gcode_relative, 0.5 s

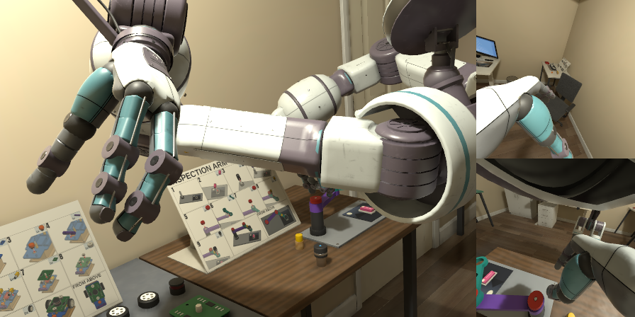R 607 -93 172, 5 -39 -92, -99 -13 0, 24, tips 21 27 153, 22 89 155, 9 54 93. L -48 817 583, -8 72 -69, 99 10 0, 119, tips 21 14 152, 30 -130 154, 6 -130 154. Base. Camera -489 947 720, 79 -55 -27, -59 -80 -10

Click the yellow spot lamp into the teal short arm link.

T1 G91 G1 X-23.1 Y44.9 Z-28.2 A-6.8 B-1.3 C34.8 S24.2
